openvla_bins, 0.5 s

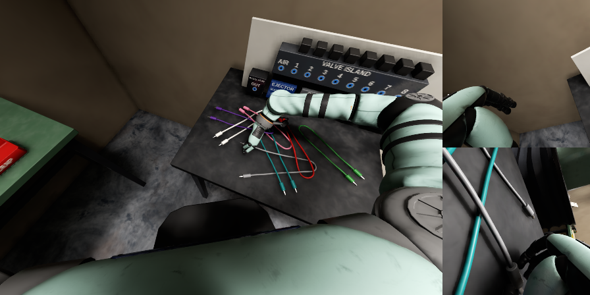R 101 -9 611, -35 30 89, -42 79 -44, 14, tips 14 21 90, 14 58 91, 5 37 62. L -87 -323 134, -1 48 88, 14 87 -47, 81, tips 13 10 103, 18 -89 104, 3 -90 105. Base. Head -8 56. Camera 532, 1 -48 -88

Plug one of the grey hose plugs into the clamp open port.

128 128 129 128 128 128 45 128 128 128 128 128 128 128 128 128 128 128 128 128 128 128 255 128 128 128 128 128 128 128 128 128 128 128 128 128 128
